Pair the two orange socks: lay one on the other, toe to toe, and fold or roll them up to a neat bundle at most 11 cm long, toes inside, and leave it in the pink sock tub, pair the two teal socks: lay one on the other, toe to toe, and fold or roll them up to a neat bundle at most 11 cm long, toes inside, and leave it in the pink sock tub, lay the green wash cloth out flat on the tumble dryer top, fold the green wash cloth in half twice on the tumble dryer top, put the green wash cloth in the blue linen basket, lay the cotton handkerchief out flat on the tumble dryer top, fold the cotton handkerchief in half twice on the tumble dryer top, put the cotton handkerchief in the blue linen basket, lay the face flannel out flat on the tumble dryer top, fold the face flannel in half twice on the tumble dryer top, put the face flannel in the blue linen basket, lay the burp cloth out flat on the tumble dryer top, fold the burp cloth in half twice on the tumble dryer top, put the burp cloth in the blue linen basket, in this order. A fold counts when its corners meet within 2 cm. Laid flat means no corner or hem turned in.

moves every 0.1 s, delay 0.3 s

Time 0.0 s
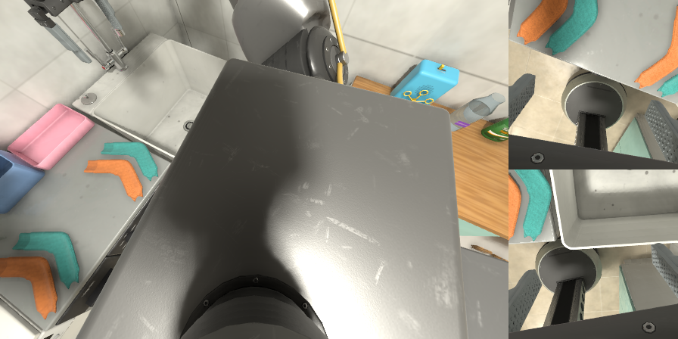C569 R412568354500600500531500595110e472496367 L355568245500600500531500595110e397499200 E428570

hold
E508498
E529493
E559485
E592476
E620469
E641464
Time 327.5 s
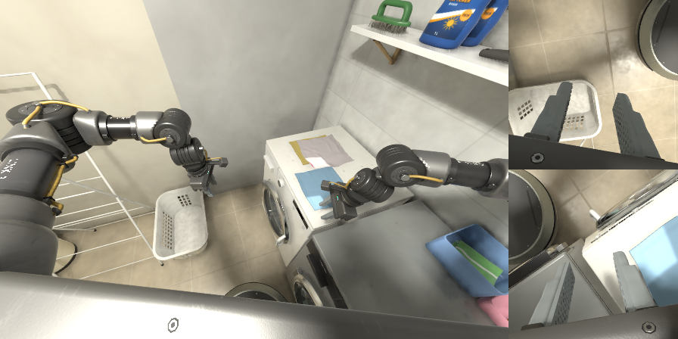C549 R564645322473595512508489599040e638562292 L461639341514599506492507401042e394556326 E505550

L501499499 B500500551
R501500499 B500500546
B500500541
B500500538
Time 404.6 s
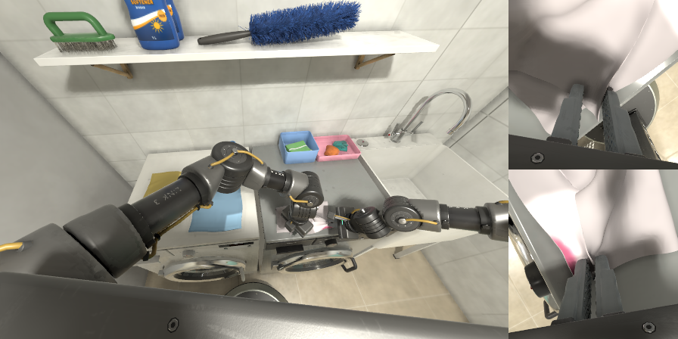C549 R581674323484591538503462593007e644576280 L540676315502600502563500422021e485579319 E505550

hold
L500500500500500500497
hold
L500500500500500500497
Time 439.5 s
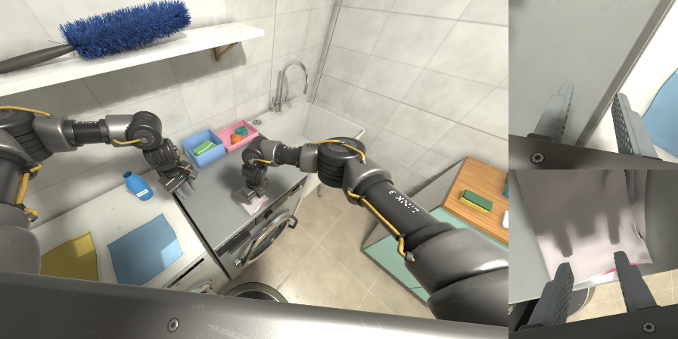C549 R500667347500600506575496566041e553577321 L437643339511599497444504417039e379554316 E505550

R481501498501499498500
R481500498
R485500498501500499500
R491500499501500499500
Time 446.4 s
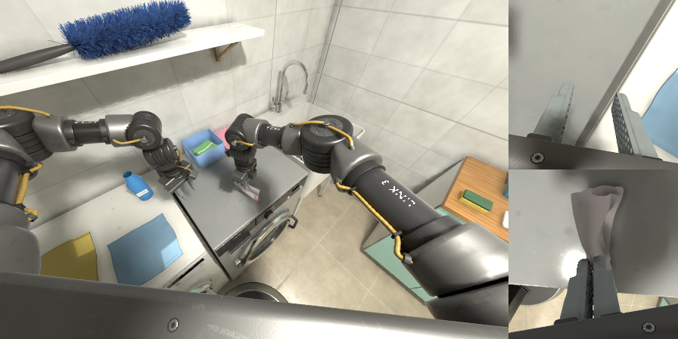C549 R491650357499600506545495589003e540562321 L437643339511599497444504417039e379554316 E505550

R499492506503482500500
R498492506502482500500
R497493507502483501500
R497494507503482501500
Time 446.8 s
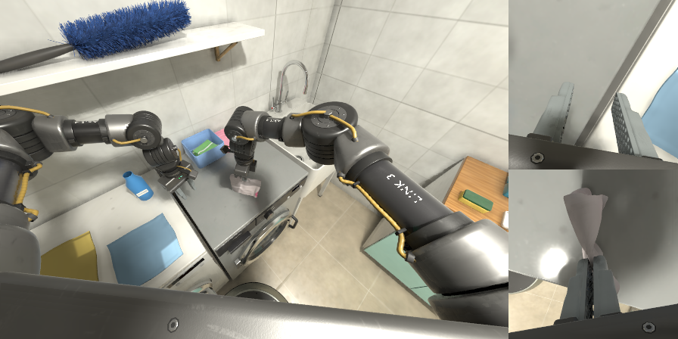C549 R491645360498600509521492597003e540556321 L438643339511599497444504417039e379554316 E505550

R497494507503482500500
R497494507502482500500
R496494508502483500500
R496495508503482500500
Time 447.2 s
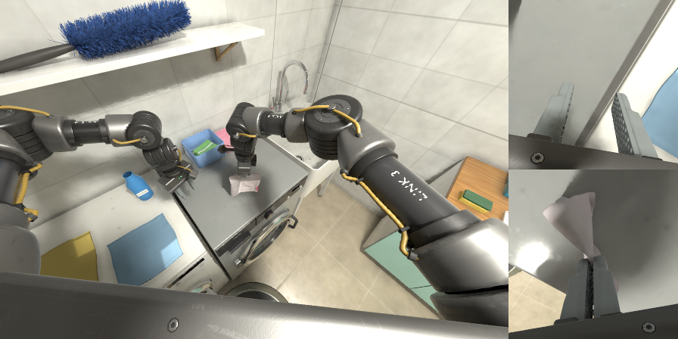C549 R490642363494599511495488599003e541553322 L438643339511599497444504417039e379554316 E505550

R495495508503482500500
R496496507502484500500
R496497506502487501500
R498498504502491501500
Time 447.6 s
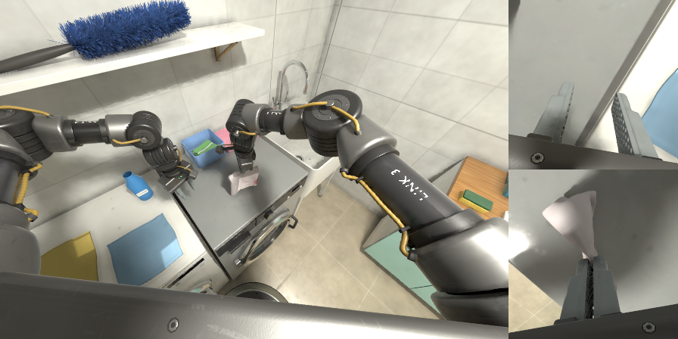C549 R488640366491599513469485594003e540550321 L438643339511599497444504417039e379554316 E505550

R499499502501494500500
hold
R500500500500499500500
hold
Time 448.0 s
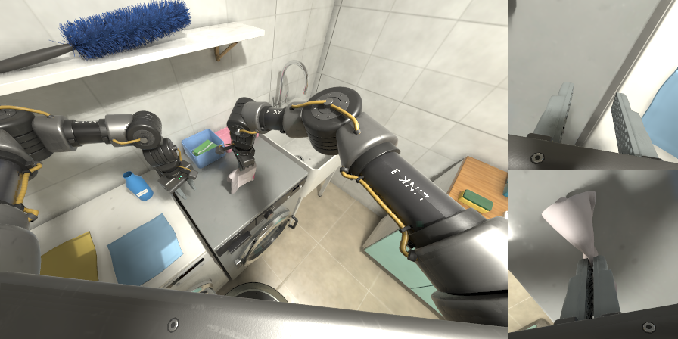C549 R487639368488598514454482587003e539549321 L438643339511599497444504417039e379554316 E505550

hold
hold
hold
hold
hold
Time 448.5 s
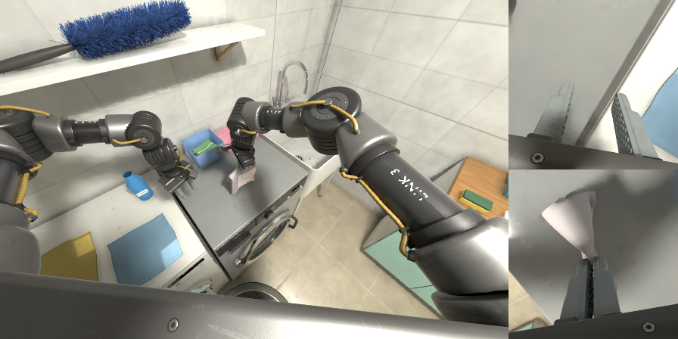C549 R487639369488598514453483586003e539549321 L438643339511599497444504417039e379554316 E505550

hold
R501499500
hold
R502499500 B500500501
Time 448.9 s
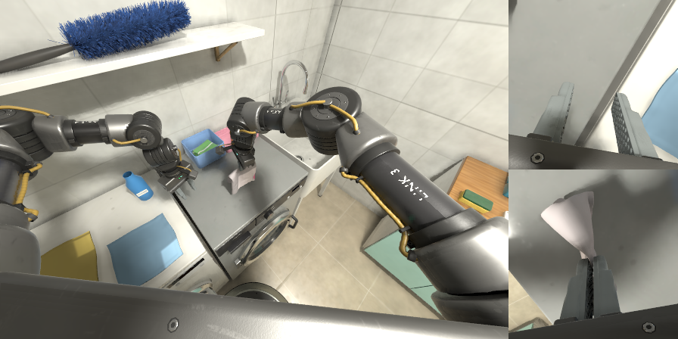C549 R487639369488598514453483586003e539549321 L438643339511599497444504417039e379554316 E505550

L500500499 B500500502
R502500500 L499500499 B500500503
L498500499 B500500504
R503500500 L497499499500499500500 B500500505
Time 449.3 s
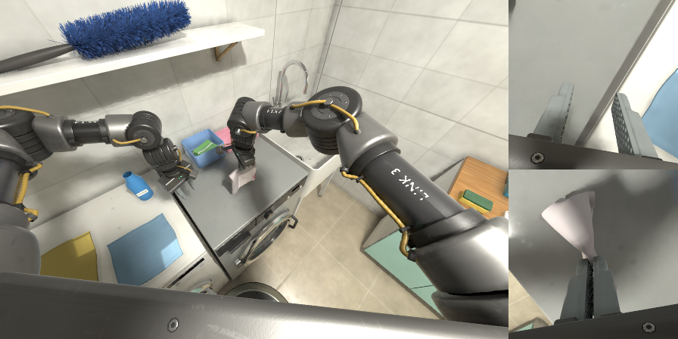C549 R487639369488598513453483586003e539549321 L437643339511599497444504417039e379554316 E505550

R504500500500501500500 L498499498 B500500506
R505499500 L498500498 B500500507
R506499500500501500500 B500500508
R507500500500501500500 L498500499 B500500508
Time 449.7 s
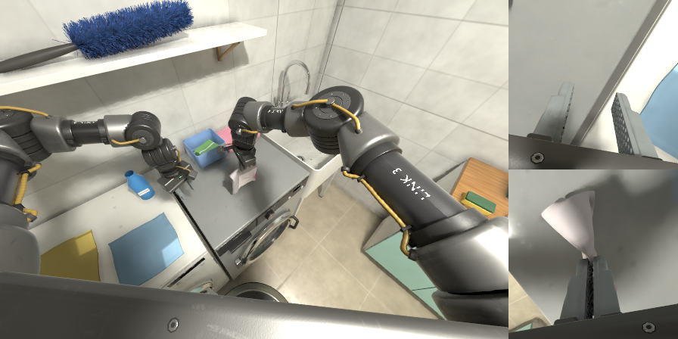C549 R488639369488598513453483586003e540548321 L437643339511599497444504417039e378554316 E505550

R508500500500502500500 L499499499500499500500 B500500509
R509500500500502500500 L499499499 B500500510
R510500500500502500500 L499500499 B500500511
R510500500500502500500 L498500499 B500500512
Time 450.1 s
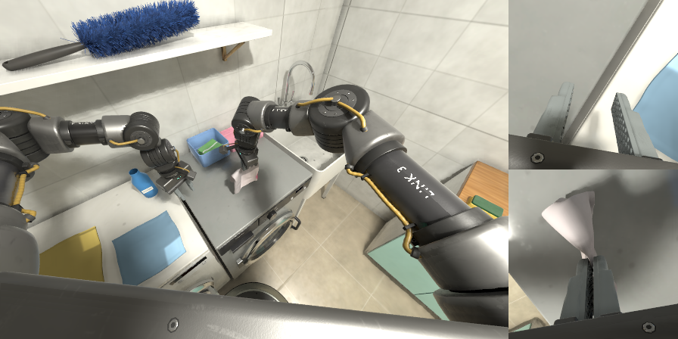C549 R490639369489598514454482587003e543548322 L436643338511599498445504417039e377554315 E505550

R511499501500502500500 L498500499 B500500513
R512499500500502500500 B500500513
R513500500500502500500 L499500499 B500500513
R515500500500503500500 L499500499500499500500 B500500514
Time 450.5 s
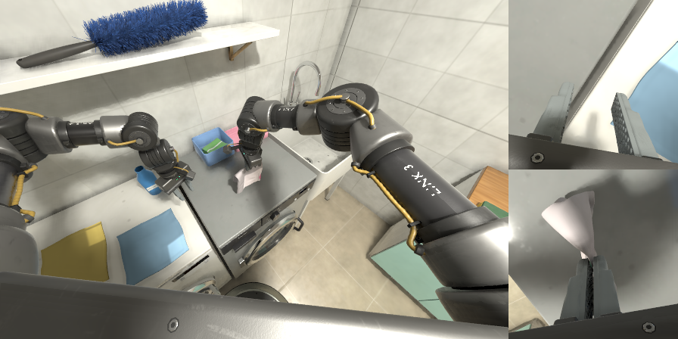C549 R494639369489598514457482588003e547548323 L435643338511599498445504416039e377554315 E505550

R515500500500503500500 L499500499 B500500516
R515500500500503500500 L498500499 B500500516
R515500499500503500500 B500500517
R517500499500503500500 L499500499 B500500517
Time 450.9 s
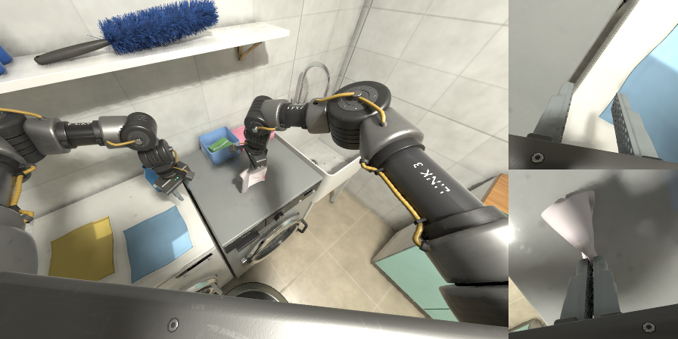C549 R500639369490598515460482590003e552547324 L435643338511599498446504416039e376554314 E505550

R518499499500503500500 L499499499 B500500518
R519499499500503500500 L499499499 B500500519
R520500498499504500500 L499499499500499500500 B500500520
R519500498499504500500 L499500499e500497501 B500500520
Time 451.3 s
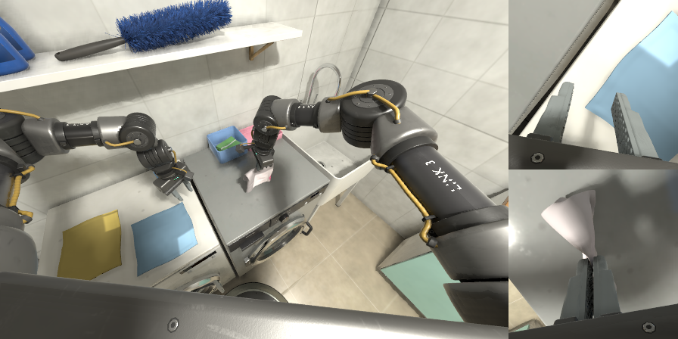C549 R506639369490598515464482592003e559547325 L434643338511599498446504416039e376554314 E505550

R520500498500504500500 L499500499 B500500520
R522500498500504500500 L499500499 B500500521
R522500497500504500500 B500500521
R522500496500504500500 L499500499 B500500522
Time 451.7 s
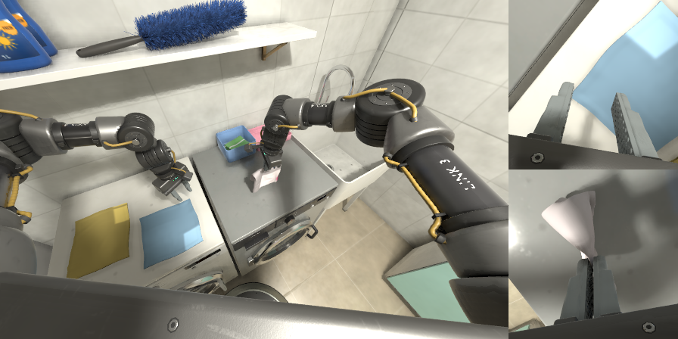C549 R514639368491598515469483594003e566546325 L434643337511599498447504415039e375553313 E505550

R522500496500504500500e518495498 B500500522
R523500496500504500500e521494497 L499500499 B500500523
R523499495500504499500e520498497 L499500499 B500500523
R524500494500505500500e523500496 L499500499 B500500524
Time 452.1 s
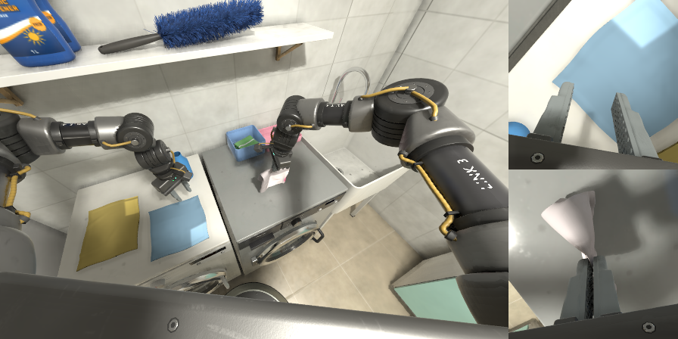C549 R523639367492598516475482595003e575546325 L433642337511599498447504415039e375553313 E505550

R524500494500505500500 L499499499500499500500 B500500524
R525500494500505500500 L499500499 B500500525
R525499493499505500500 B500500525
R525500493499505500500 B500500524
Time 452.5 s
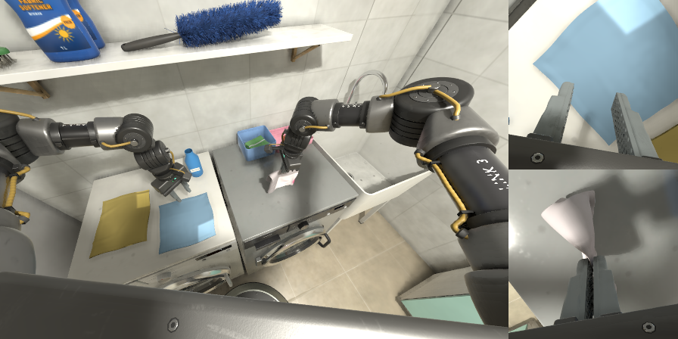C549 R533639365493598517481482597003e584545323 L433643337511599498447504415039e375553313 E505550

R525500492500505500500 B500500525
R525500491500505500500 B500500525
R525500491500505500500 B500500526
R525500491500505500500 B500500525
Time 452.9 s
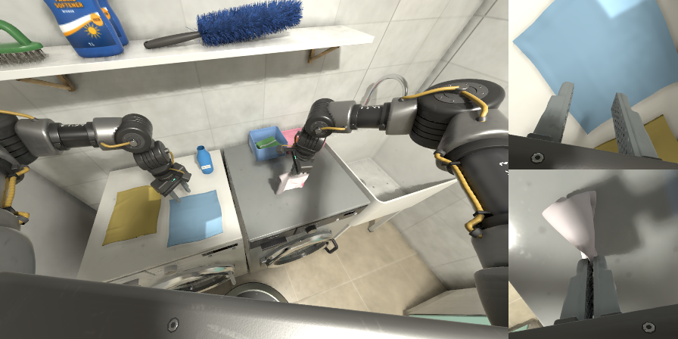C549 R544639363494598517488483598003e594545321 L433643336511599498448504415039e374553312 E505550

R525500490500505499500 L499500499 B500500525
R525499489500505499500e521497490 B500500525
R526500489500505500500e521495489 B500500526
R525500489500505500500 B500500526
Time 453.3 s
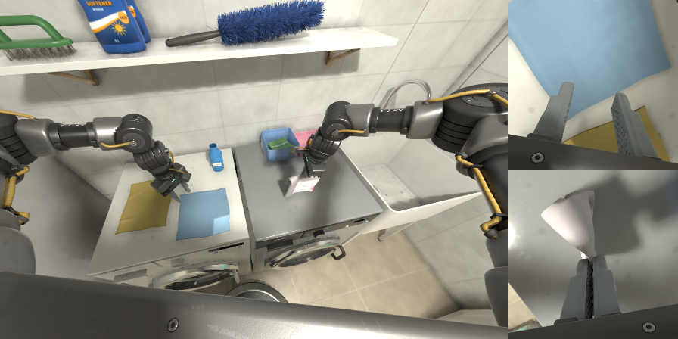C549 R554639359495598517496482598003e604545317 L432643336511599498448504415039e374553312 E505550

R524500488500505500500 B500500526
R524500487499505500500 B500500526
R525500487499505500500 B500500526
R525500487500505500500 B500500526
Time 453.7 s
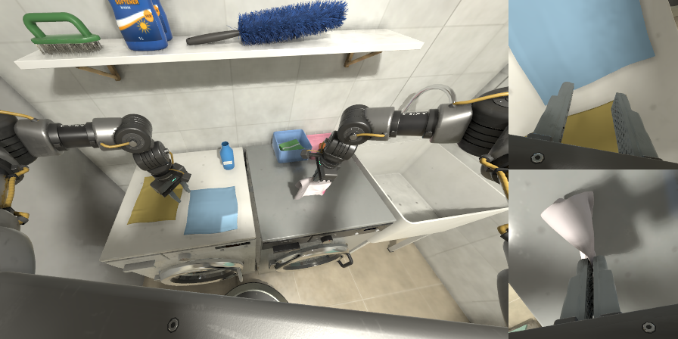C549 R565639355497598518503482598003e613543313 L432643336511599498448504415039e374553312 E505550

R524500486500505500500 B500500525
R523500485500505500500 B500500525
R523499485500505500500 L501500500 B500500524
R522499485500505500500 B500500524
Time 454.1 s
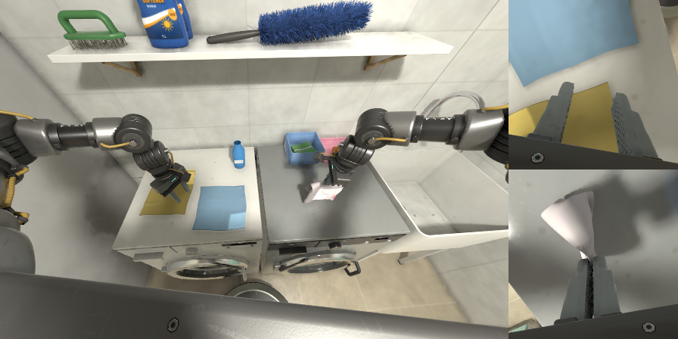C549 R575639349498598518510483598003e622544307 L432643336511599498448504415039e374553312 E505550

R521500486500505500500 B500500524
R521500485500505500500e516498484 B500500525
R520500485500505500500e515496484 B500500524
R520500485500505500500e515498483 L500499501 B500500523
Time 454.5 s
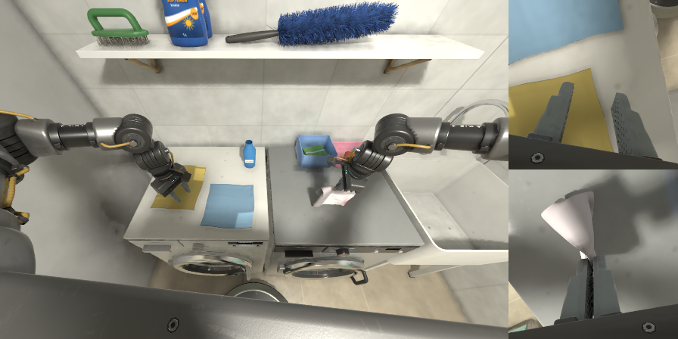C549 R585639343500598518517483597003e630544300 L433643336511599498448504415039e374553312 E505550

R520500484500505500500e516500482 L501499501 B500500523
R520500483500505500500e516502481 B500500523
R519500484500504500500 B500500522
R518500483499504500500 L501501500 B500500521
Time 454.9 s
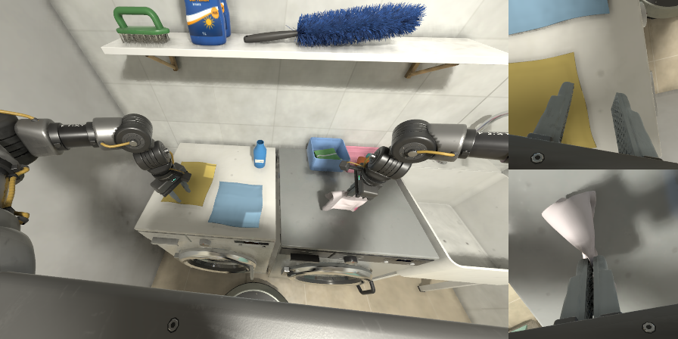C549 R593639337501598518525482595003e637543293 L433642337511599498448504415039e374553312 E505550

R517499484500505500500 L501500501500501500500 B500500521
R517500484500505500500 B500500521
R517500484500504500500 B500500521
R516500484500504500500 L501500500 B500500520
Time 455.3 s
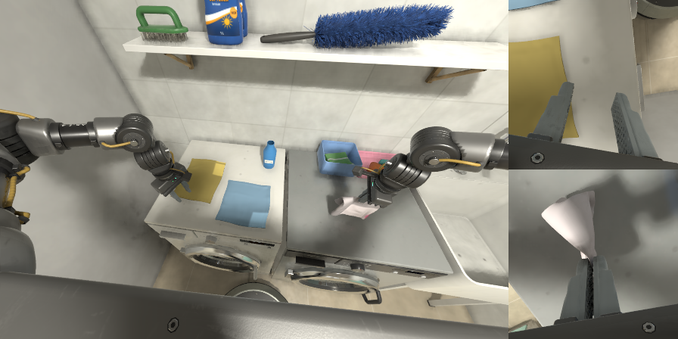C549 R601639330502598518531483594003e644544285 L433643337511599498448504415039e374553313 E505550

R515500484500504499500 B500500519
R514500484500504499500 L502499501 B500500518
R513500485499504500500 B500500517
R513500485500504500500 L501500501 B500500517
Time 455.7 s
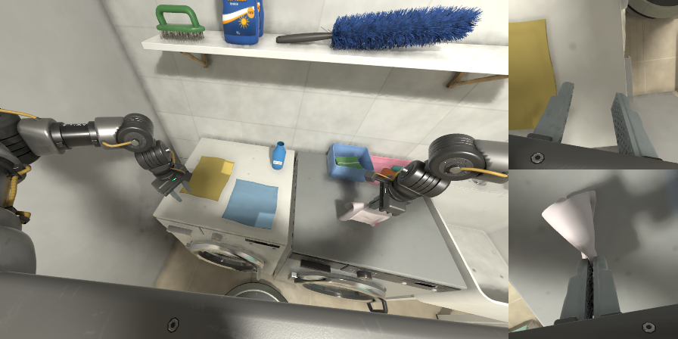C549 R608639323503598518537482591003e649545277 L433643337511599498447504415039e375553313 E505550

R512500486500503500500 L501500500 B500500517
R511500486500503500500 L501500500 B500500516
R511500487500504500500 L501500500500501500500 B500500515
R511500486500504500500 L502500501 B500500514
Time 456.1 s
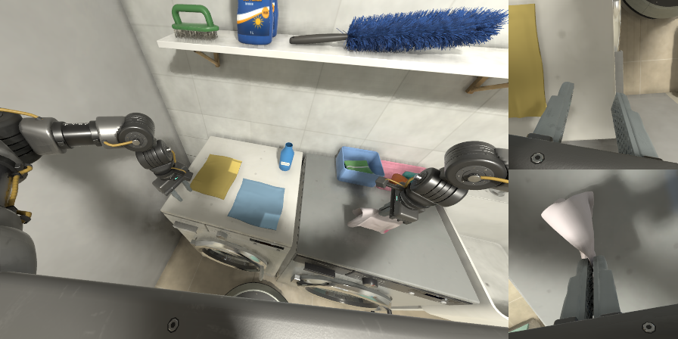C549 R614639317505598517542483589003e653546269 L434643337511599498447504415039e375553313 E505550

R510500487500503500500 B500500514
R510500488500502500500 L502500501 B500500513
R509499488500503500500 B500500512
R508499488500503500500 L502500501500501500500 B500500511
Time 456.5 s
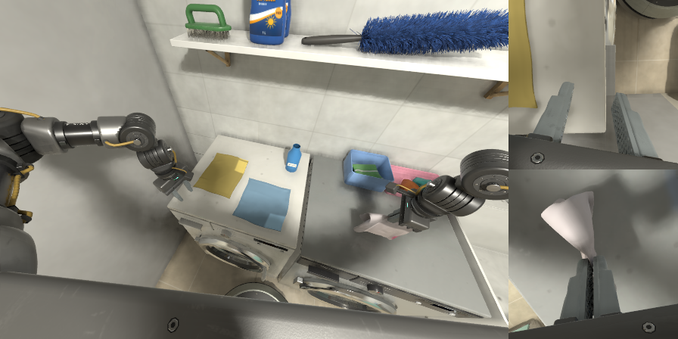C549 R619639311505598517547482587003e656547261 L434643338511599497446504416039e376553314 E505550

R507500489500502500500 B500500510
R507500490500502500500 L502500501 B500500509
R506500491500502500500 B500500508
R506500492500502500500 L502500500 B500500508
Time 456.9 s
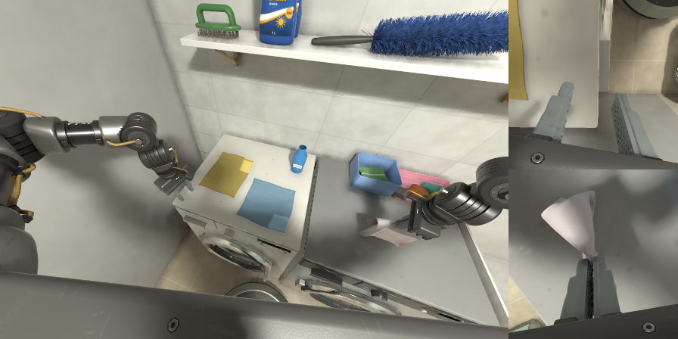C549 R623639306506598517550482585003e658548254 L435643338511599497446504416039e376553315 E505550

R505500492500502500500 L501500500 B500500507
R504500493 L501500501 B500500506
R504500494500501500500 L501500501500501500500 B500500505
R503500494500501500500 L502499501 B500500505
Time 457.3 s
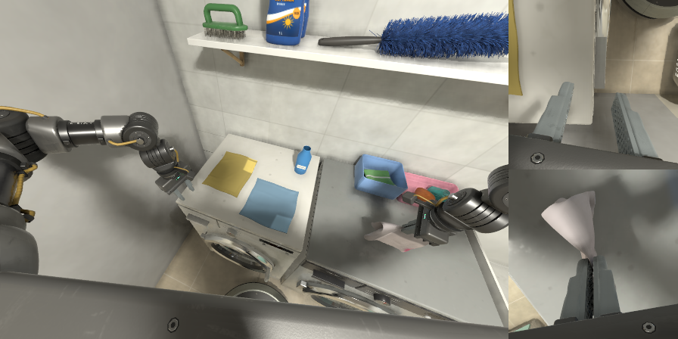C549 R625639302506598517553482583003e659549249 L436643338511599497445504416039e377553315 E505550

R503500495500501500500 B500500504
R503500496500501500500 L502500501 B500500503
R502500496 L502500501
R502500497500501500500 L502500501
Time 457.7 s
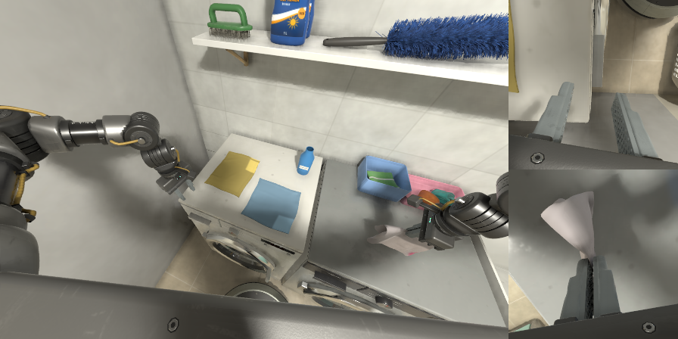C549 R627639300507598517554482582003e660550246 L436643339511599497445504417039e378553316 E505550

R502500497 L502500501500501500500
L502500501
hold
hold
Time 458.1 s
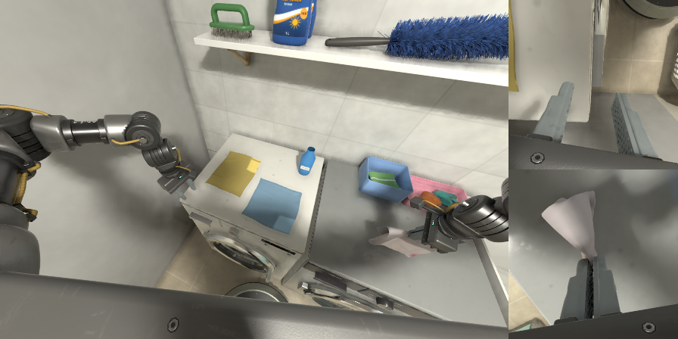C549 R628639298507598517555482581003e661551243 L437643339511599497445504417039e378553316 E505550

hold
hold
R501498504
R503495509501499500500
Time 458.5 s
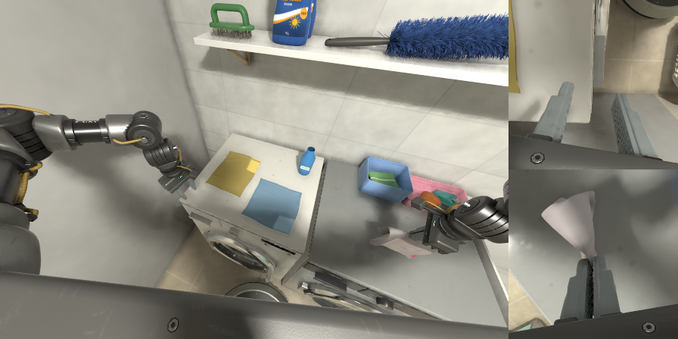C549 R628639298507598517556482581003e661551243 L438643339511599497444504417039e379553316 E505550

R506491517502498499500
R508488524502498498500
R509486529502498498500
R510486530502497498500
